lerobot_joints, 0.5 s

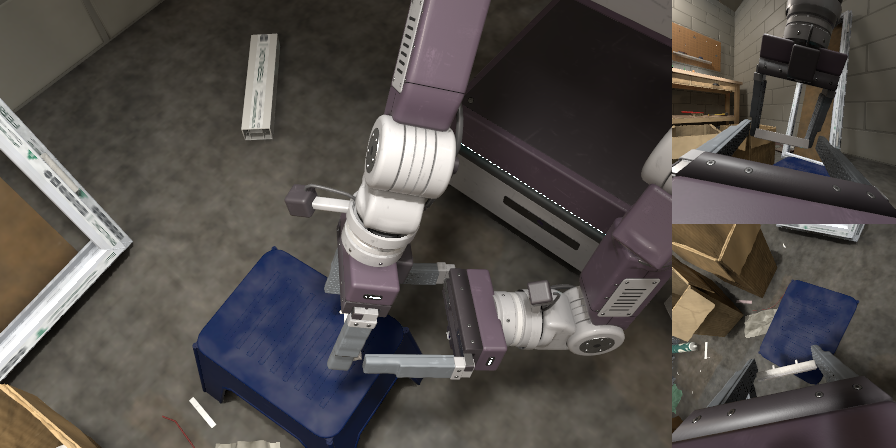R joints -19 67 70 153 -27 87, 602 -59 324, 36 -9 -93, -68 -71 -20, 91. L joints -6 110 59 140 92 -5, 575 -33 325, 68 -71 18, -68 -70 -20, 110. Torso joints 181. Camera 772 177 1049, -31 -39 -87, -67 74 -9
{"right_j1.pos": -18.9, "right_j2.pos": 67.0, "right_j3.pos": 70.0, "right_j4.pos": 153.0, "right_j5.pos": -26.9, "right_j6.pos": 87.3, "right_grip.pos": 83, "left_j1.pos": -5.9, "left_j2.pos": 109.8, "left_j3.pos": 59.1, "left_j4.pos": 140.4, "left_j5.pos": 92.0, "left_j6.pos": -4.8, "left_grip.pos": 100, "t1.pos": 180.7}

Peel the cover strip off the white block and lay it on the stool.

{"right_j1.pos": -18.9, "right_j2.pos": 67.0, "right_j3.pos": 70.0, "right_j4.pos": 153.0, "right_j5.pos": -26.8, "right_j6.pos": 87.3, "right_grip.pos": 74, "left_j1.pos": -6.5, "left_j2.pos": 110.6, "left_j3.pos": 56.9, "left_j4.pos": 141.1, "left_j5.pos": 90.6, "left_j6.pos": -3.9, "left_grip.pos": 78, "t1.pos": 180.7}
